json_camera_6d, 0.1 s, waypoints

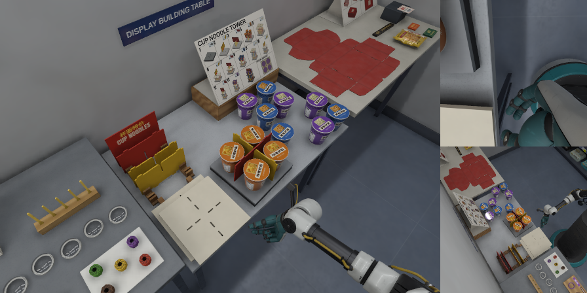R 119 289 939, -92 26 29, 39 50 78, 22, tips 15 29 124, 23 66 125, 6 66 125, -10 40 66, -21 39 60. Base. Camera 975, 0 -60 -80
{"arm": {"position": [0.119, 0.289, 0.939], "rotation": [-0.056, -0.828, 0.557, 0.387, 0.497, 0.777], "gripper": 0.022, "thumb": [0.015, 0.029, 0.124], "index": [0.023, 0.066, 0.125], "middle": [0.006, 0.066, 0.125], "ring": [-0.010, 0.040, 0.066], "little": [-0.021, 0.039, 0.060]}, "base": [0.000, 0.000, 0.000]}

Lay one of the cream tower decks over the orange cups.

{"arm": {"position": [0.094, 0.317, 0.927], "rotation": [0.201, -0.800, 0.565, 0.210, 0.598, 0.773], "gripper": 0.022, "thumb": [0.015, 0.028, 0.124], "index": [0.023, 0.066, 0.125], "middle": [0.006, 0.066, 0.125], "ring": [-0.010, 0.040, 0.067], "little": [-0.021, 0.039, 0.060]}, "base": [0.000, 0.001, 0.000]}
